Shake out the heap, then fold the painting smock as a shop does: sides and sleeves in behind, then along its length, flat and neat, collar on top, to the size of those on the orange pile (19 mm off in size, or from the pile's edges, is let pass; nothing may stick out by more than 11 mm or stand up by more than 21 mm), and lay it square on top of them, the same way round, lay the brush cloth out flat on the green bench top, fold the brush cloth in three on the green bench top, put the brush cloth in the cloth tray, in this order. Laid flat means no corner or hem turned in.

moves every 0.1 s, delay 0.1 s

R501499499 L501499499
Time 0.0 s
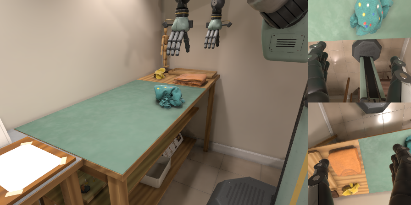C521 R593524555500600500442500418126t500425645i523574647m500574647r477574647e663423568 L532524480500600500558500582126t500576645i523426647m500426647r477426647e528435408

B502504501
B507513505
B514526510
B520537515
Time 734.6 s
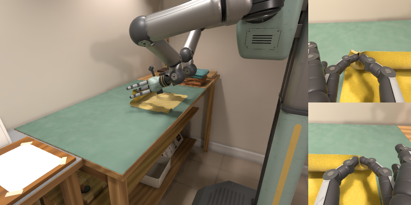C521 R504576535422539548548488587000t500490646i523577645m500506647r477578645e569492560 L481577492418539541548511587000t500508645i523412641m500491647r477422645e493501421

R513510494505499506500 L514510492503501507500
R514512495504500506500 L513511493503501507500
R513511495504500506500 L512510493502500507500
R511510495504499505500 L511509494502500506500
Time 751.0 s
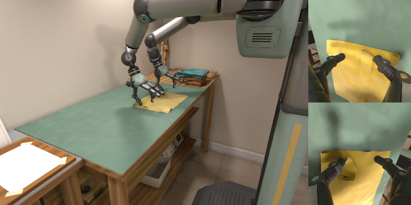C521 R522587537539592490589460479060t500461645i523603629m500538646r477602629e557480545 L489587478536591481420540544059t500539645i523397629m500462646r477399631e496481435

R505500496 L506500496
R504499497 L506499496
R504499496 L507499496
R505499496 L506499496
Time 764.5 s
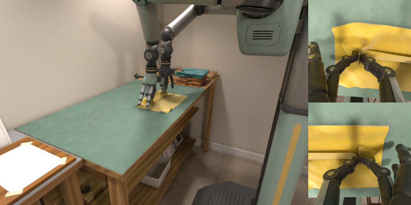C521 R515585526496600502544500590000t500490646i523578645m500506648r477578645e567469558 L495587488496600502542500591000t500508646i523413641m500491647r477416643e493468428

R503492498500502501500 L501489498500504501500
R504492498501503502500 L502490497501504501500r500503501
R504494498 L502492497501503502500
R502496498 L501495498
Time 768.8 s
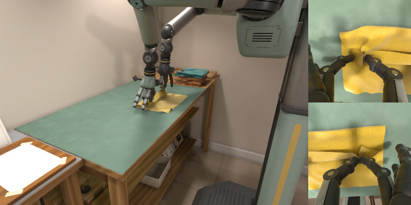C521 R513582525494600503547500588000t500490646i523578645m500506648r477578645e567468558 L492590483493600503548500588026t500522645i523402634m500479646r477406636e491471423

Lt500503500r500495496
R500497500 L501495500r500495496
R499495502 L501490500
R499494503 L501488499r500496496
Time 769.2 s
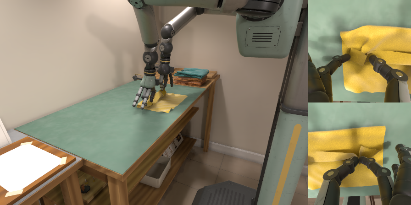C521 R513582525494600503547500588000t500490646i523578645m500506648r477578645e567468558 L492589483493600503548500588037t500528645i523398630m500473646r477402633e491471423

R499495503 L501488499
R498495503 L501488500
R498495502 L501487500
R499495502 L501487499r500498498
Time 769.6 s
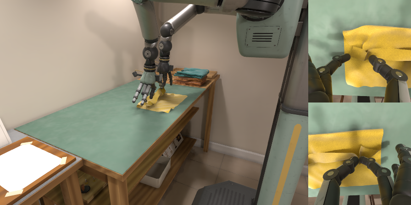C521 R512580526494600503547500588000t500490646i523578645m500506648r477578645e568467558 L492583483493600504548500588037t500528645i523398630m500473646r477401633e491467422

R499496503 L501488499
R500497502 L500493499
L500497500r500497498
hold
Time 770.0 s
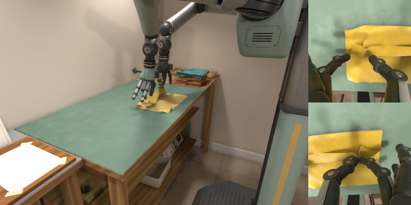C521 R511579527494600503548500588000t500490646i523578645m500506648r477578645e568466558 L492580483493600503548500588037t500528645i523398630m500473646r477402634e491464420

Lr500496496
Lr500497497
hold
hold
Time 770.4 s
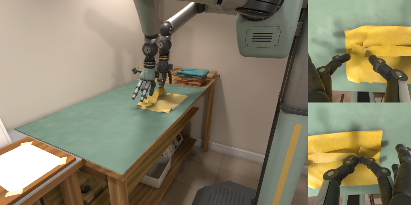C521 R511579527494600503548500588000t500490646i523578645m500506648r477578645e568466558 L492580483493600503548500588037t500528645i523398630m500473646r477399630e491464421

Lr500499499
hold
hold
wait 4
L501504504500500499500t500497500m500503500
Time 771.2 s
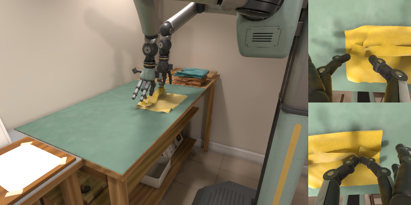C521 R511579527494600503547500588000t500490646i523578645m500506648r477578645e568466558 L492580483493600503548500588037t500528645i523398630m500473646r477398629e491464421

L502509509499500498500t500495500m500505500
L502511510499500498500
L502510509499500499500t500498500m500501500
L501508505499500499500t500494498i500501501m500509497r500502502
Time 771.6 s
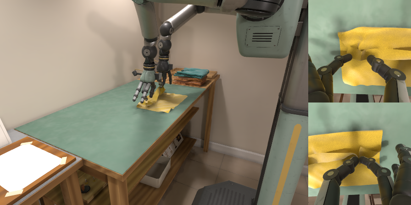C521 R511579527494600503548500588000t500490646i523578645m500506648r477578645e568466558 L492583487496600502548500588030t500525645i523398629m500477646r477398629e492467424

L501507502t500499500i500500499m500501500r500499500
L501506499t500497499m500504499r500500501
L501506498t500492498i500502501m500511497r500504504
L500506498t500501501i500498498m500500501r500501500
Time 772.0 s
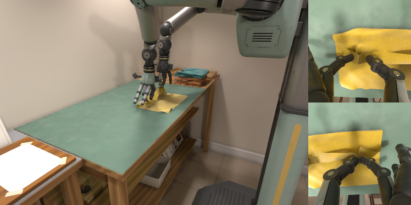C521 R511579527494600503547500588000t500490646i523578645m500506648r477578645e568466558 L492587488497600501548500588022t500521644i523401632m500481645r477398629e493470427

L500506499t500496499i500498498m500506498r500501501
L501503499t500503502i500493494m500493503r500497498
Lm500495502
Lt500503501i500496496m500494502
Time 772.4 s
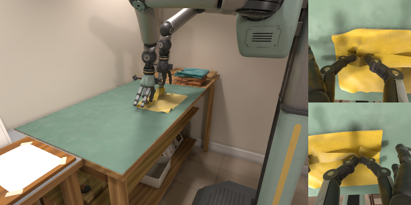C521 R511579527494600503548500588000t500490646i523578645m500506648r477578645e568466558 L492589488497600501548500588017t500519644i523401632m500484645r477398629e493472427

Li500498498r500499499
Lt500498500m500502500
Lt500495500m500505500
L501499500
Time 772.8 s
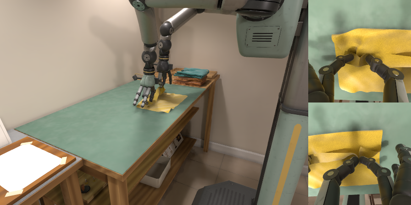C521 R511579527494600503548500588000t500490646i523578645m500506648r477578645e568466558 L492589488497600501548500588022t500521645i523397629m500481647r477399630e493472427

Lt500495500m500505500
Lt500495500m500505500
Lt500495500m500505500
Lt500495500m500505500
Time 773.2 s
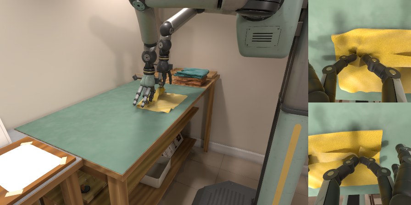C521 R511579527494600503548500588000t500490646i523578645m500506648r477578645e568466558 L492589488497600501548500588010t500515645i523397629m500487647r477399630e493472427

Lt500495500m500506500
Lt500495500m500506500
Lt500495500m500506500
L501499500t500495500m500506500
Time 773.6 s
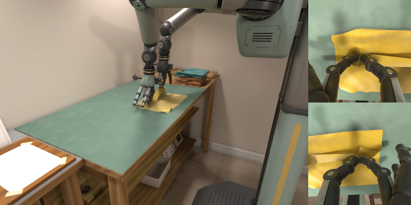C521 R511579527494600503547500588000t500490646i523578645m500506648r477578645e568466558 L492589488497600501548500588000t500510645i523397629m500492647r477399630e493472427

Lt500494499m500507499
Lt500497499m500505498
L501499500t500485493i500503503m500522488r500501500
Lt500475486i500506505m500537475r500503503
Lt500468479m500545464r500506505
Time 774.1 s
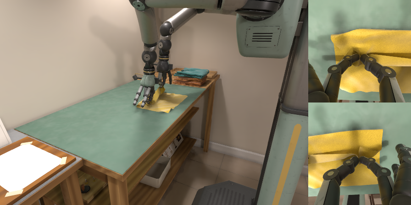C521 R511579527494600503547500588000t500490646i523578645m500506648r477578645e568466558 L492589488497600501548500588000t500510646i523397629m500493649r477399630e493472428

Li500506505m500545465r500506505
L500499498t500469480i500506505r500507505
Li500506505
Li500507505r500504503
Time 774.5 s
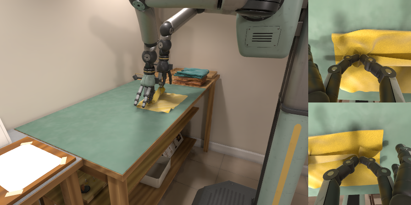C521 R511579527494600503547500588000t500490646i523578645m500506648r477578645e568466558 L492589488497600502548500588000t500509645i523404635m500494648r477406637e493472428

hold
Lr500499499
Li500502501
Li500502501
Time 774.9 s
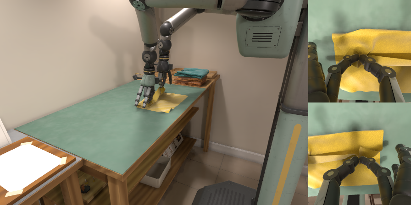C521 R511579527494600503547500588000t500490646i523578645m500506648r477578645e568466558 L492589488497600502548500588000t500508645i523411640m500493648r477411640e493472428

Li500503502r500503501
Lt500472482i500504502r500504502
Lr500505503
Li500501501r500506503
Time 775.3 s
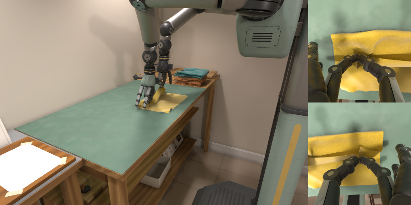C521 R511579527494600503547500588000t500490646i523578645m500506648r477578645e568466558 L493589488497600502548500588000t500506644i523414642m500494648r477414641e493472428

L500500500i500502501m500545464
Li500502501
L499500499t500473483i500499499r500503501
Li500500499r500503501
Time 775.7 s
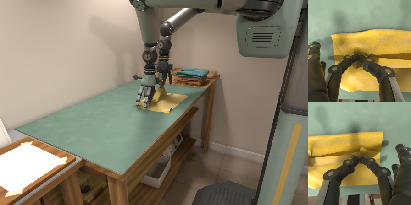C521 R511579527494600503547500588000t500490646i523578645m500506648r477578645e568466558 L493589488497600502548500588000t500505644i523417644m500493649r477420644e493472427

L500499498i500501500
Li500503501
L500500498i500505502
hold
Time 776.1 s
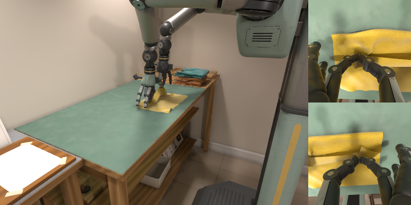C521 R511579527494600503547500588000t500490646i523578645m500506648r477578645e568466558 L493589488497600502548500588000t500505644i523418643m500493649r477423645e493472427

hold
R503499498 L501495499500500501500
R505499497 L502490498501500501500
R506498497 L503488497501500501500
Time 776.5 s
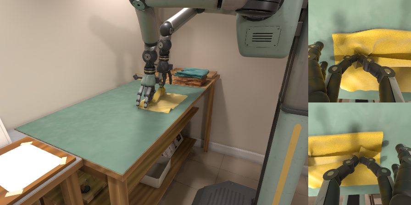C521 R512579527494600503547500588000t500490646i523578645m500506648r477578645e568466559 L493588488496600502548500588000t500505644i523422645m500493649r477423645e493471427

R506498497500500501500 L503488497
R499500500500500500500 L501501499500500500500
hold
hold
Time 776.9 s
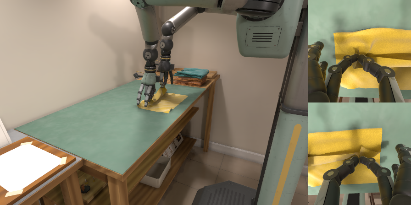C521 R513579527494600503548500588000t500490646i523578645m500506648r477578645e569466559 L493587488496600502548500588000t500505644i523422645m500493649r477423645e492470426

hold
L501499500
hold
hold
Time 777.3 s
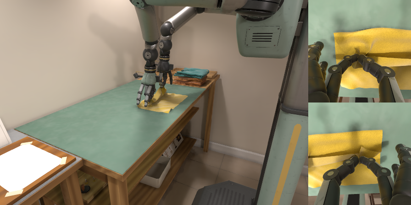C521 R512579527494600503548500588000t500490646i523578645m500506648r477578645e569466559 L493587488496600502548500588000t500505644i523422645m500493649r477423645e492470426

hold
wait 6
Rt500527484i500499500m500460472 L501498499t500478487m500540471
R503498499t500523487m500465478 L501495498t500482491m500534478
R505498498t500520490m500469482 L502491498500500501500t500485493m500530482
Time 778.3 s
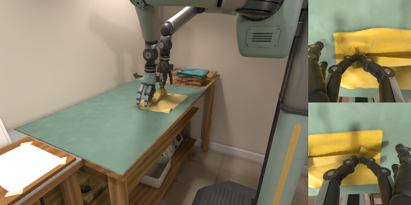C521 R512579527494600503548500588000t500490646i523577645m500506648r477578645e569466559 L493586488496600502548500588000t500505644i523422645m500493649r477423645e492470426

R505498498501500501500t500518491m500472485 L503488498501500502500t500487494m500527484
R505498498t500517492m500474486 L504488498t500489495m500525486
R505498498t500516493m500476488 L504489498500500501500t500490495m500524487
R505498498500501501500t500515493m500477488 L503489499500500501500t500490496m500523488
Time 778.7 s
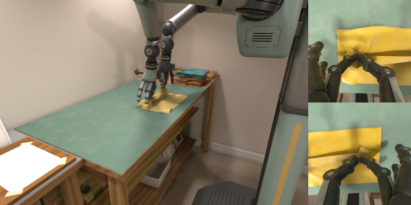C521 R514578526493600504548500588000t500490646i523577645m500506649r477578645e569465559 L494582487494600503548500588000t500505644i523422645m500492649r477423645e492467425

R505498498t500514494m500478489 L502489499500500501500t500491496m500522489
R505498499 L502489498500500501500m500521489
R504498499m500479490 L501493498t500492496
R502499499t500513494 Lt500492497
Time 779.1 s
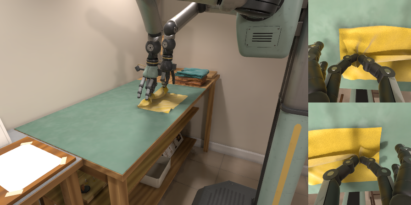C521 R516578526492600504548500588000t500489646i523577645m500507649r477578645e571465561 L495577487493600503548501588000t500505644i523422645m500492649r477423645e492464424

Rm500480490 Lm500520490
hold
hold
R505497498501500501500 L505497497501500501500
R510495497501500502500 L509496495501500502500
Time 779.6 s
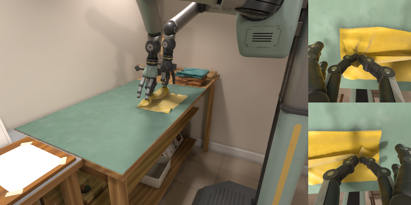C521 R516578525492600504548500588000t500489646i523577645m500507649r477578645e571465561 L495577487493600503548501588000t500505644i523422645m500492649r477423645e492464424

R511494496501500502500 L510495494501500502500
R511495496 L510495494501500502500
R511495496501500501500 L509495494
R510495497 L509496494501500501500
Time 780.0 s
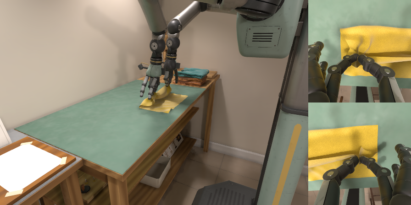C521 R520576524490599505548500588000t500489646i523577645m500507649r477578645e573464562 L499576485490599505548501588000t500505644i523422645m500492649r477423645e492462422

R510496496501500501500 L509495494501500501500
R510496496501500502500 L510495493501500502500
R511496496 L510496493
R512496496501500501500 L511496493
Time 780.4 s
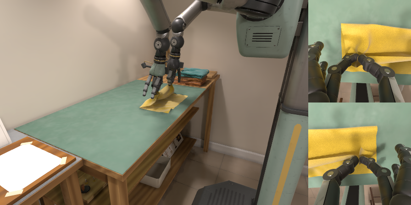C521 R525574522487599507548500588000t500489646i523577645m500506649r477578645e574462563 L503574482487599507548500588000t500505644i523422645m500492649r477423645e492461420

R512495497 L511496493500500501500
R512495496 L511496493
R512496496 L511496493500500501500
R512496495501500501500 L511495492
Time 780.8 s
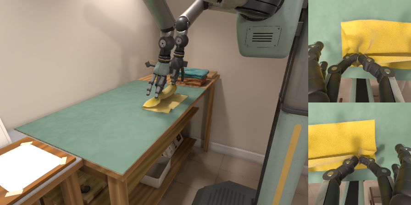C521 R530572521487599507548500588000t500489646i523577645m500506649r477578645e576461564 L508572480487599507548500588000t500505644i523422645m500492649r477423645e492459419

R512496496 L510496493500500501500
R512496496 L510496494
R512496496501501501500 L511497493500500501500
R511497496 L511497493
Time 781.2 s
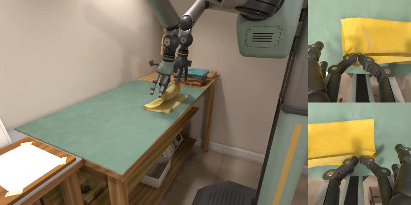C521 R534571518485599508548500588000t500489646i523577645m500506649r477578645e577460565 L512570477485599508548500588000t500505644i523422645m500492649r477423645e492458419

R507498498 L507498495
hold
hold
hold
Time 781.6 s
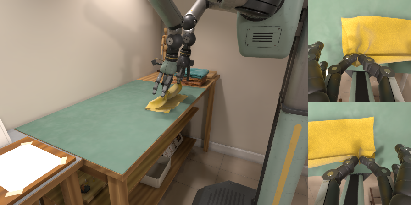C521 R536570517484598508548500588000t500489646i523577645m500506649r477578645e577460565 L514570476485598508548500588000t500505644i523422645m500492649r477423645e492458420

hold
hold
hold
hold
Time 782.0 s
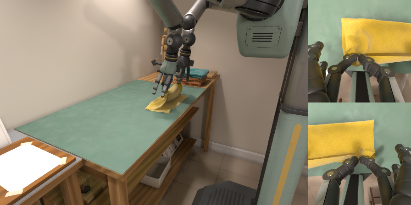C521 R536570518485598508548500588000t500489646i523577645m500506649r477578645e577460565 L514570476485599508548500588000t500505644i523422645m500492649r477423645e492458420

hold
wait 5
R505499499e499497499 L503499496e501497501
R508498497 L506498494
R509497496 L508497493
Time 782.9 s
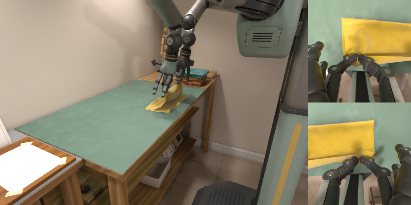C521 R537570517485598508548500587000t500489646i523577645m500506649r477578645e577459565 L515570476485599508548500588000t500506644i523422645m500492649r477423645e492457420

R510497496 L508498494
R510498497 L508498494
R509498497 L508497494
R509497497 L507497494
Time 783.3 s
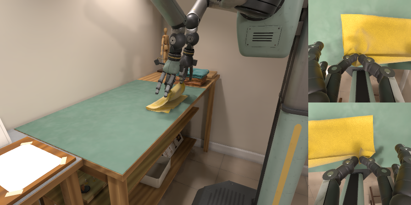C521 R541569515484598508548500588000t500489646i523577645m500506649r477578645e577458565 L518569474485599508548500588000t500506644i523422645m500492649r477423645e493456420

R508497496 L506497494
R505498498 L504498495
R503499500 L502499497
hold
